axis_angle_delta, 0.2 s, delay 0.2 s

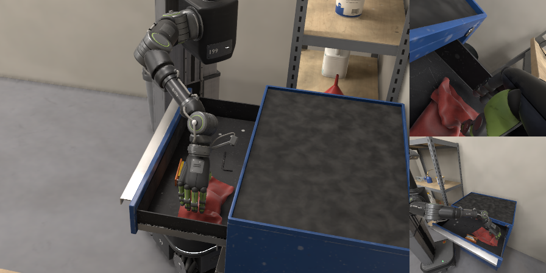R 629 -390 902, 0 0 -100, 75 -66 0, 42, tips 16 21 113, 25 79 114, 7 79 115, -11 79 111, -28 78 98. Camera 1634 -1031 1976, -68 44 -58, 53 85 2

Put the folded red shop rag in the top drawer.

position: 0.1 0.0 -3.4; gripper: 4.2; thumb: 0.0 0.0 0.0; index: 0.0 -0.1 0.0; middle: 0.0 0.0 0.0; little: 0.0 0.1 0.0
